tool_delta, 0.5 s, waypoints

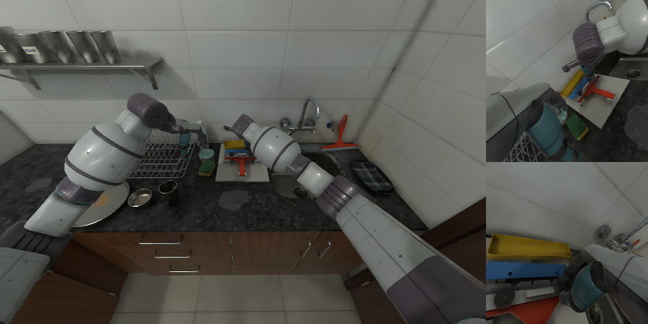R 53 570 711, 1 100 -1, 56 0 83, 18, tips 22 41 153, 34 79 155, 9 79 154. L -208 428 548, 0 100 0, -42 0 -91, 87, tips 22 -5 153, 30 -111 155, 6 -112 154. Base. Head 0 42. Camera 645, 0 67 74, 100 0 0

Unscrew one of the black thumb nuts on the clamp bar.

R498500500500501403485t501512497i499492498m500495498 L500500500500500500501t501501500i500500500m500501500 B500500500
